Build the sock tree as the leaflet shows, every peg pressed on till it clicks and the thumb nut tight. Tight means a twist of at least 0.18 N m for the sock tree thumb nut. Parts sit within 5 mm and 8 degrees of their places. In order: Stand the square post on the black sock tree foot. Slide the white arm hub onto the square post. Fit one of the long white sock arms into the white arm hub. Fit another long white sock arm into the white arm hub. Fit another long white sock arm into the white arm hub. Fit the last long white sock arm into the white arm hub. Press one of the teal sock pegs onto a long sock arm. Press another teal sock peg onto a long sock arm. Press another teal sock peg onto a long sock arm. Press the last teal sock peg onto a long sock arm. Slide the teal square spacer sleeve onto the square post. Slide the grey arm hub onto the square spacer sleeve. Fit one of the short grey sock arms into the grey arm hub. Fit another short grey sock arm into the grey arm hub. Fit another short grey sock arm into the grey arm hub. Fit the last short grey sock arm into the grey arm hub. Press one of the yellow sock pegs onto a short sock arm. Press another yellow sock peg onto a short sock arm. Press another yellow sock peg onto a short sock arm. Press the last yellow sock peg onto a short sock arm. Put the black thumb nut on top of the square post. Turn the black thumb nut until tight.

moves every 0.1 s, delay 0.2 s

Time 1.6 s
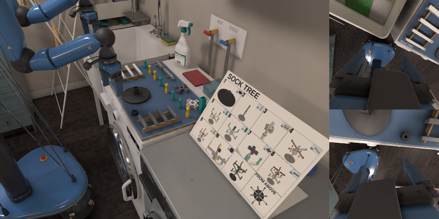C538 R442652478500600500568500427094e365611468 L400632576500600500568500427094e327598557

hold
R494499495 L490498503501500497500
R484497486 L475496508503500492500
R477496480 L460496512505500489500
R474495478 L449499514506500488500
R478495480 L445502514506500489500
R484497485 L445504516506500489500
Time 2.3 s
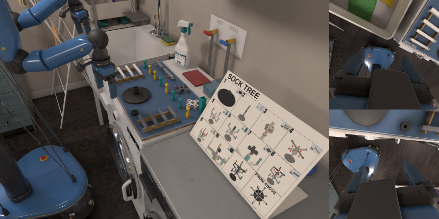C538 R435651472500600500568500427094e359612467 L388630580513599505568495427094e314605555

R492499492 L446506517505500491500
R498500497 L445506516504500495500
L443506515503499499500
L442506513503499502500
L445505510502499504500
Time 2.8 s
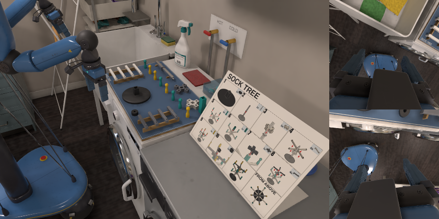C538 R429650466500600500568500427094e352612467 L357633588529595514567491426094e280612545

L450504509501499505500
L460504507501499506500
L471504505501499506500
L483503504501500504500
hold
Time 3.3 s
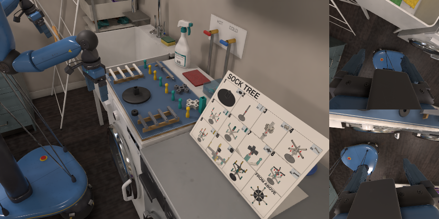C538 R429650466500600500568500427094e352612467 L330635593522596517568498427094e266609531

hold
L500500500
hold
B501497498
B502490494
B504479489
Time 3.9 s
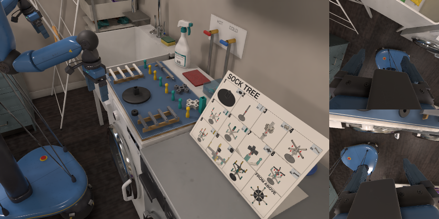C538 R429650466500600500568500427094e352612467 L327636594519596518568500427094e266609529

B506469483
B507460477
B508453473
B510447470
B510444468
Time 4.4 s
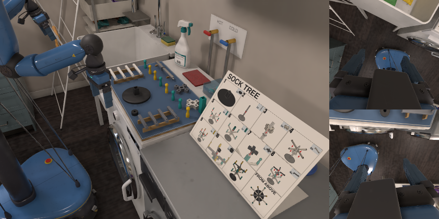C538 R438649452500600500564500423094e361612456 L343636585521596516564499423094e278609523

B510442467
B510441467
B510443468
B509447470
B508452473
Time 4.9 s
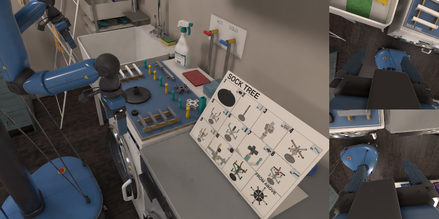C538 R457650416500600500554500416094e381612429 L379636559522597514554500416094e307609506

B507459477
B506468481
B505478486
B503488493
hold
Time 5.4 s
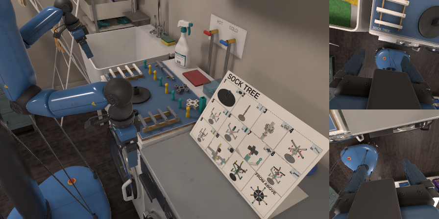C538 R469650384500600500546501411094e394612406 L406635534523597512546500411094e328609490

hold
hold
hold
hold
hold
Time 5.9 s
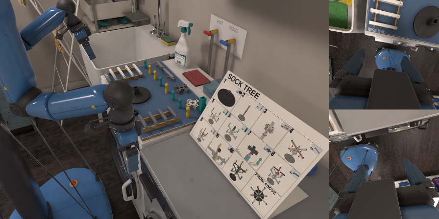C538 R470649382500600500545500411094e396612403 L408636533524597511545500410094e331609488

hold
hold
hold
hold
R500502500 L500502500
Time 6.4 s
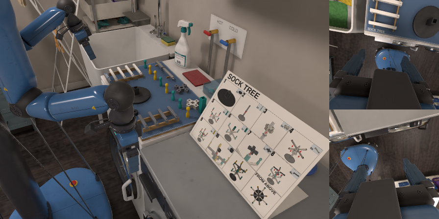C538 R470650381500600500545500411094e396612403 L408636532524597512545500410094e331609487

R500507499e500507500 L500506499e500507500
R500512499e500513500 L500512499e500514500
R500516500e500518500 L500516500e501518500
R500520501e500519500 L500520501e500519500
R500524501e499520500 L500524501e499520499
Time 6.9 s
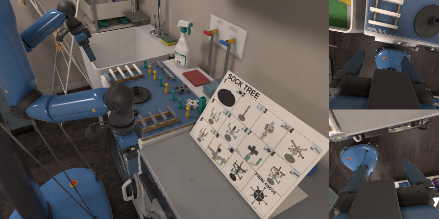C538 R470653381500600500545500411094e396615403 L408639532524597511545500410094e330612487

R500525500e499520500 L500525500e498520499
R500522500e500520500 L500522500e499520500
R500520500e500520500 L500520499e500520500
R500519500e500520500 L500519500e500520500
R500518500e500520500 L500518500e500520500
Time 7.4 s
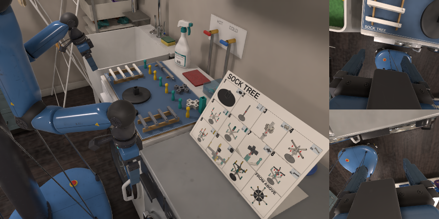C538 R470665382500600500545500411094e395626404 L408651532524597511545500410094e330623487

R500519500e500520500 L500519500e500520500
R500521500e500520500 L500521500e500520500
R500520500e500520500 L500520500e500520500
R500518500e500520500 L500518500e500520500
R500519499e500520500 L500519500e500520500
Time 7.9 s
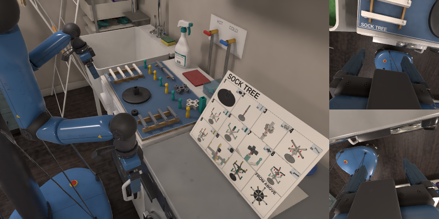C538 R470677382500600500545500411094e395637404 L408663532524596511545500411094e330634487

R500520500e500520500 L500520500e500520500
R500520500e500520500 L500520500e500520500
R500520500e500520500 L500520500e500520500
R500519500e500520500 L500519500e500520500
R500519500e500520500 L500519500e500520500
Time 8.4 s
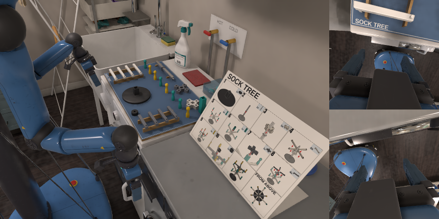C538 R470688381500600500545500411094e395648404 L408674532524596511545500411094e330645487

R500519500e500520500 L500519500e500520500
R500519500e500520500 L500519500e500520500
R500519500e500520500 L500519500e500520500
R500518500e500520500 L500518500e501520500
R499514500e501520500 L499514500e502521501
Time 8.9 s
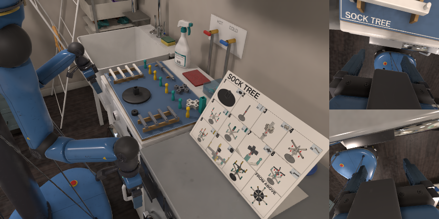C538 R470699381500600500545500411094e395659403 L408685532524596511545500410094e330656487

R499508500e501514500 L500508500e502515501
R500503500e501506500 L500503500e501506501
L500501500
hold
hold
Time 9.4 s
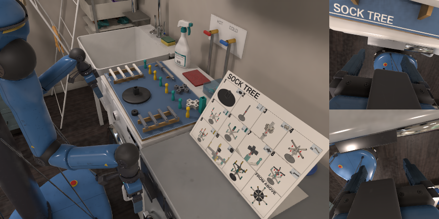C538 R470705381500600500545500411094e396667403 L408691532524596511545500410094e331665488

L499491515502500498500
L498481532505501496500
L496475543506501495500
L494473549506502495500
L493472552507503496500
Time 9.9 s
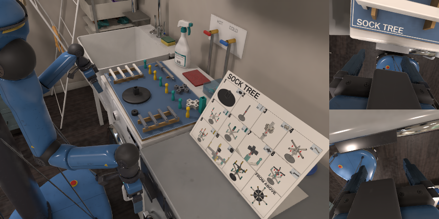C538 R470705381500600500545500411094e396667403 L407685541528595515544502410094e334665487

L494472553507504498500
L496474554508505499500
L500475555508505500460
L508477555508507502460
L517478553510509504460
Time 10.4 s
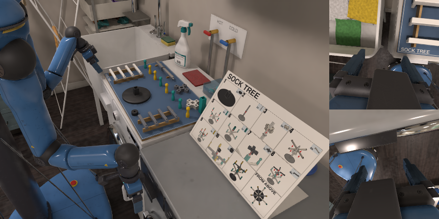C538 R470705381500600500545500411094e396667403 L404670570535590525537511408094e350667500

L529481547510510506500
L540483540510512508460
L548487531510513510469
L553491521510514511500
L556495511509515513500
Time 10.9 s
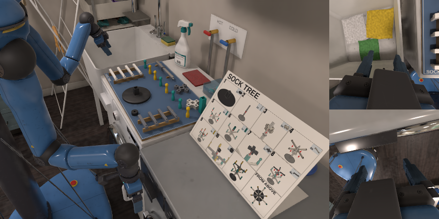C538 R470705382500600500545500411094e396667403 L419660597531589534516530406046e366662525

L558498504508516515500
L558501497508517516500
L557503491507517517500
L556504484506518518500
L554503479505519519500
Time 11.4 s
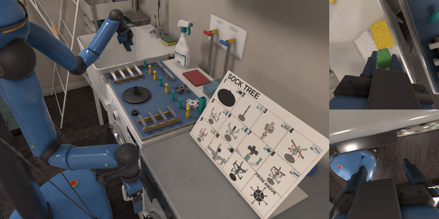C538 R470705382500600500545500411094e396667403 L449658601517590540478543412036e388652534

L551504474503520521500
L548505471502521522500
L544507469501522522500
L539510470499522522500
L531512475498520521500
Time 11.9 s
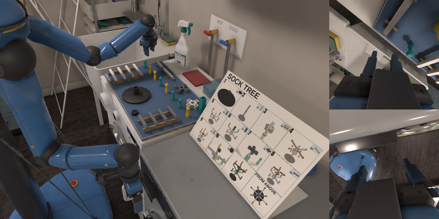C538 R470705382500600500545500411094e396667403 L478661588496590543433530432036e410637531

L522512482497516517500
L513510489497511511500
L506508495498506506500
L502505498499502503500
hold
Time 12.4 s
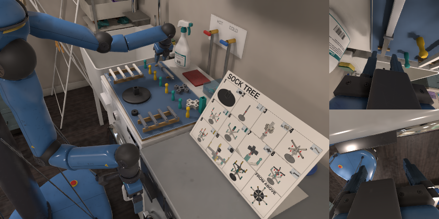C538 R470705381500600500545500411094e396667403 L491667578480588543411502455036e426618526

hold
hold
L499511500
L499521500
R500500500 L499521500
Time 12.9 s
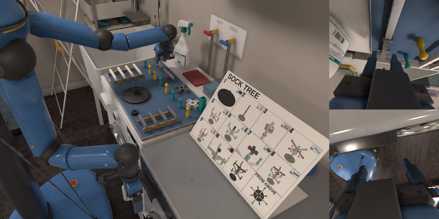C538 R470705381500600500545500411094e396667403 L491668578479588543410500456036e428615526

L500515500499500499464
L500508500
L500502500500500500500
hold
hold
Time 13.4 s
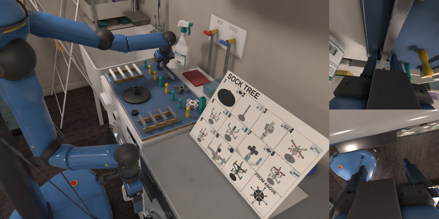C538 R470705381500600500545500411094e396667403 L491677578479589542410500456036e428614527

hold
hold
hold
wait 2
L501485499501499498500
L503472498501496495500
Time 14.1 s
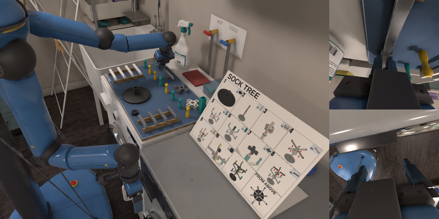C538 R470705381500600500545500411094e396667403 L491677578479588542410500456013e428614527

L504470491501490488500
L504472483502485481500
L502473474501483478500
L499473467499481476500
L495475461497480475500
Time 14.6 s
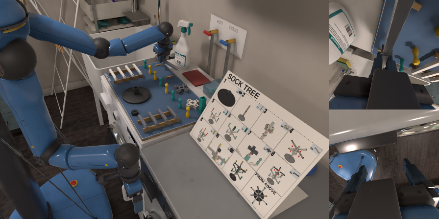C538 R470705382500600500545500411094e396667403 L493663573493590542422521442013e423624524

L491476458496480475500
L487480458495481475500
L483485460494481475500
L480489459493481475500
L477492457493482475500
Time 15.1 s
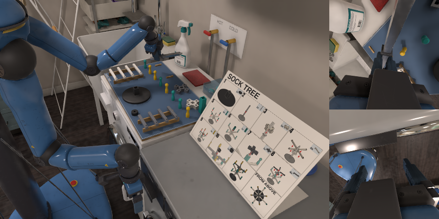C538 R470705381500600500545500411094e396667403 L488650551522589539465545418013e412641514

L475494456492484474500
L474494456491485473500
L474494456491485472500
L476495456490487472500
L480498459490489473500
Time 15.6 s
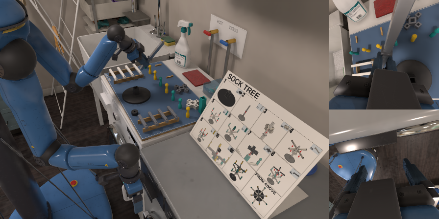C538 R470705381500600500545500411094e396667403 L475646527552576538515536408013e391657502

L483501463490491474500
L488504473491494477500
L494507483493496481500
L498510492496498488500
L499511497
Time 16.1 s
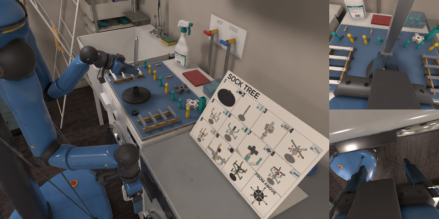C538 R470705381500600500545500411094e396667403 L465646508577551538542505409013e362666497

L500509499
L500506499
L499503500
L499501500
hold
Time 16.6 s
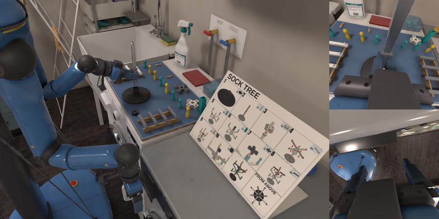C538 R470705381500600500545500411094e396667403 L465651506580547538543500410013e353667498

hold
L500505501499499499500
L500509501
L500508501
L500505500
L500505500
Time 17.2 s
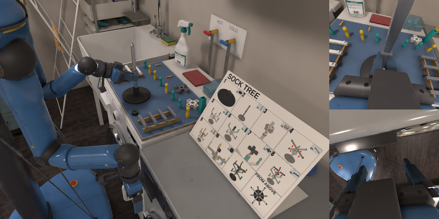C538 R470705381500600500545500411094e396667403 L465653507580546538544499410013e351667499

L501502500
hold
hold
hold
hold
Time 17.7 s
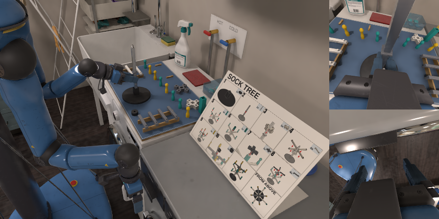C538 R470705382500600500545500411094e396667403 L465655507580547538544499410013e350667499

L501499499
hold
L501498499
hold
L501499499500500499500
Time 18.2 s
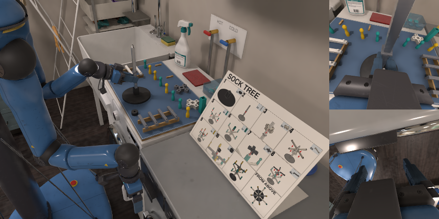C538 R470705382500600500545500411094e396667403 L465655507579547539544500410013e351667499

hold
L501504499
L501514500
L501519500
L501517500
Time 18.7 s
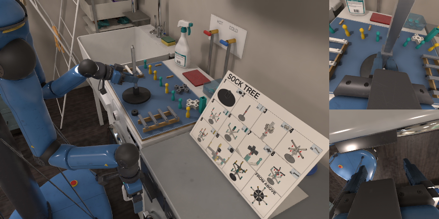C538 R470705381500600500545500411094e396667403 L465656507579546539544500410013e350667499

L501511500
L501505500
hold
L501501500
hold
L501501500500500501515
hold
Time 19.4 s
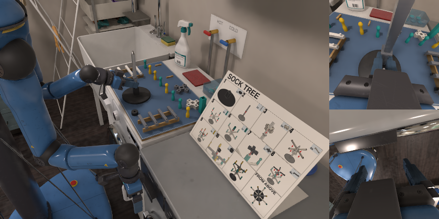C538 R470705381500600500545500411094e396667403 L465662507580546539544499410013e347667500

hold
hold
hold
hold
hold
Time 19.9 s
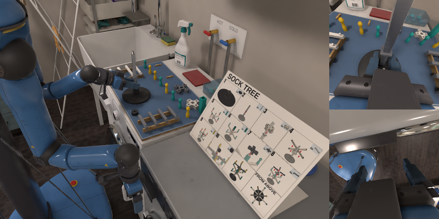C538 R470705381500600500545500411094e396667403 L465662507579547539544500410028e347667500

hold
hold
hold
hold
hold
R502482502503500493500 L484491494
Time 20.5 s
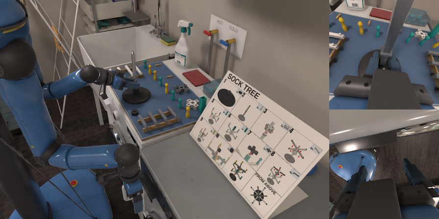C538 R470705381500600500545500411094e396667403 L465662507579547539544500410028e347667500

R505464507506501485500 L469483493500499500500
R509453516508502482500 L465484514500495501500
R514449526508502482500 L467489540499490503500
R519450533508502484500 L473494556499487503500
R522453538507503486500 L478498561500486502500
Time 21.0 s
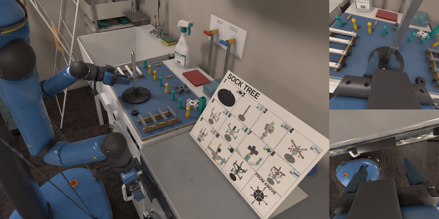C538 R473689386522597509543499410094e393667405 L453656510577548543549500413028e341667502

R525456541507504487500 L479498563501482502500
R526459543507504487460 L477497563501479501500
R527462544507504488460 L477500563501479500500
R528465545507505490460 L478504563502479499500
R529468548508507491500 L480505557502480498500
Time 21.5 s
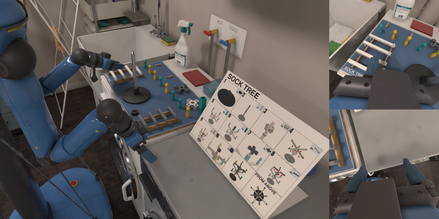C538 R486664408547587518536500407094e398667403 L440655543558550564573502432028e337666498

R530474550508509492500 L482506549501483498500
R529485551508512494460 L485505538501487498500
R529497550509514497471 L490504526501490498500
R527508549507517503500 L495502513
R526514549505519507500 L498500504
